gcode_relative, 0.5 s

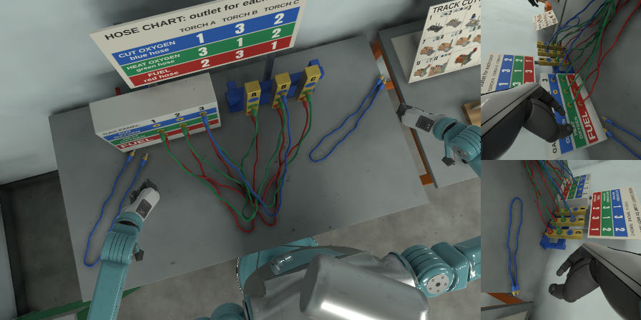R 468 -427 257, 56 -37 -74, 52 85 -4, 10, tips 15 29 124, 15 65 125, 6 43 75. L 449 400 256, 57 30 -76, -47 88 0, 10, tips 15 -29 124, 16 -65 125, 6 -44 74. Base. Camera 269 159 1274, 18 -6 -98, -27 -96 0

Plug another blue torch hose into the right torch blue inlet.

T1 G91 G1 X50.5 Y-24.1 Z-2.0 A-4.7 B-2.7 C-3.5 S10.1
